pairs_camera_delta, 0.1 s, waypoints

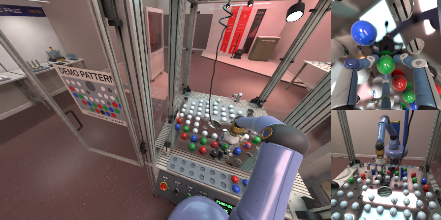R 434 264 792, 0 77 63, -99 11 -13, 38, tips 0 -26 146, 23 14 145, -24 14 146. Base. Head 20 39. Camera 778, 0 -78 -63

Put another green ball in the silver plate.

position x=+0 y=+0 z=-1 rotation rx=+0.2 ry=-0.1 rz=+0.1 grip=+3 thumb thumb_x=+0 thumb_y=-1 thumb_z=+0 index index_x=+1 index_y=+1 index_z=+0 middle middle_x=-1 middle_y=+1 middle_z=+0 | base forward=+0 left=+0 turn_left=+0.0 | head pan=-1.1 tilt=+0.7
